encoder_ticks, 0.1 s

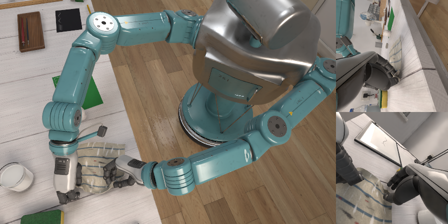R joints -43 139 66 65 108 -44 0, 799 -296 768, 7 3 -100, 94 34 8, 20, tips 15 29 124, 21 64 126, 4 64 126. L joints 116 -19 -75 25 113 -48 -89, 742 -209 764, 51 -32 -79, 32 93 -18, 3, tips 15 -41 122, 21 -58 124, 4 -59 124. Torso joints 7. Camera 840 -50 1430, -49 -16 -86, -42 91 7
1555,3626,2797,2785,3274,1545,2047,20,15,29,124,21,64,126,4,64,126,3364,1833,1194,2328,3330,1506,1030,3,15,-41,122,21,-58,124,4,-59,124,7

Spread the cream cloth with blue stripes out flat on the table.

1564,3639,2787,2773,3272,1522,2074,25,15,27,124,21,65,126,4,66,126,3363,1831,1194,2323,3331,1504,1026,3,15,-41,122,21,-58,124,4,-59,124,7
